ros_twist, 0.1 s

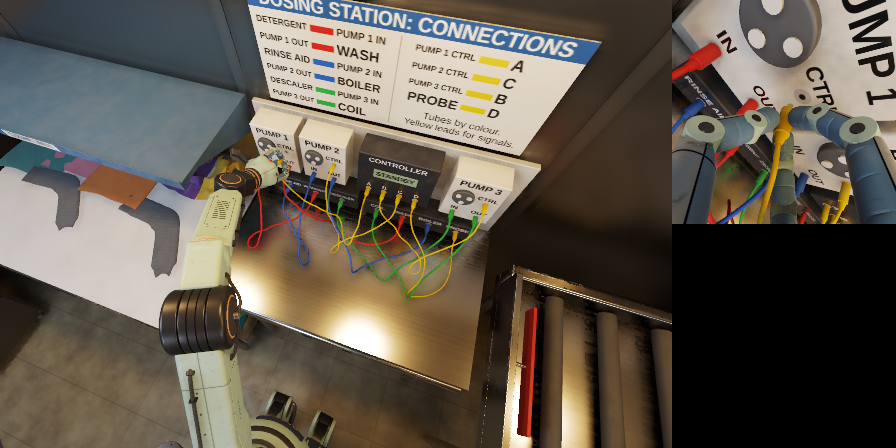R 717 276 1153, 86 0 -51, 28 -83 49, 9, tips 0 -13 145, 11 6 145, -11 6 146. Base. Camera 199 -141 1909, 44 20 -88, 38 -93 -2

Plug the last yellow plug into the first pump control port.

twist: {linear: {x: 0.013, y: 0.000, z: -0.003}, angular: {x: 0.00, y: -0.20, z: -0.04}}
gripper: {position: 0.000}
thumb: {thumb_x: 0.000, thumb_y: 0.000, thumb_z: 0.000}
index: {index_x: 0.000, index_y: 0.000, index_z: 0.000}
middle: {middle_x: 0.000, middle_y: 0.000, middle_z: 0.000}
cmd_vel: {linear: {x: 0.000, y: 0.000}, angular: {z: 0.00}}
